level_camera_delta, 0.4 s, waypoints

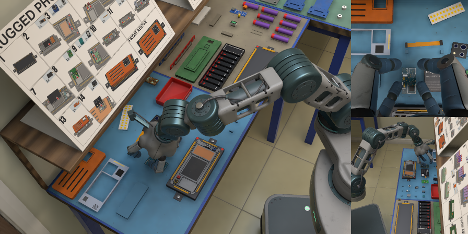R -152 999 602, -37 91 21, 91 30 29, 49, tips 0 -34 158, 34 0 158, 0 34 158, -34 0 157. Base. Camera 1061, -6 81 58, 100 8 0

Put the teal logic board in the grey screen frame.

R500526499500500500500t500500500i500500500m500500500r501500500
